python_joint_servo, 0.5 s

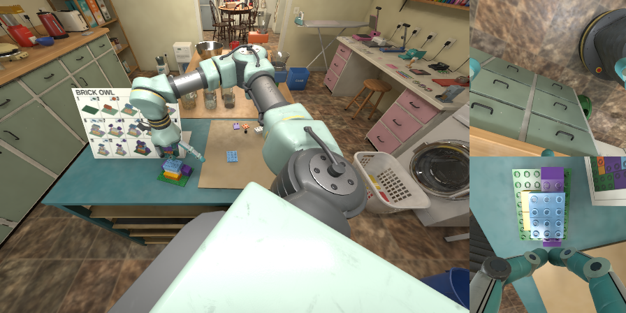R joints 98 47 -102 110 -117 99 -48, 471 -237 986, 0 0 -100, -19 -98 0, 70, tips 0 -8 147, 7 4 147, -98 57 126. L joints 105 80 -85 117 -128 134 -101, 358 429 1095, 0 0 -100, 0 -100 0, 142, tips 0 82 147, 71 -41 147, -71 -41 147. Torso joints 403. Base. Head -54 50. Camera 70 -61 1433, 38 -52 -77, -81 -59 0
right.servo_j([1.711, 0.826, -1.781, 1.911, -2.050, 1.723, -0.837])
right.gripper.move(0.070)
right.move_thumb(0.000, -0.008, 0.147)
right.move_index(0.007, 0.004, 0.147)
right.move_middle(-0.098, 0.057, 0.126)
left.servo_j([1.824, 1.400, -1.489, 2.047, -2.240, 2.333, -1.758])
left.gripper.move(0.142)
left.move_thumb(0.000, 0.082, 0.147)
left.move_index(0.071, -0.041, 0.147)
left.move_middle(-0.071, -0.041, 0.147)
torso.move(0.403)
base.move(0.000, 0.000, 0.000)
head.move(-0.941, 0.873)

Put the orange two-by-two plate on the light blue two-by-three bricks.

right.servo_j([1.712, 0.825, -1.782, 1.910, -2.048, 1.725, -0.838])
right.gripper.move(0.086)
right.move_thumb(0.000, -0.023, 0.146)
right.move_index(0.017, 0.010, 0.146)
right.move_middle(-0.098, 0.056, 0.126)
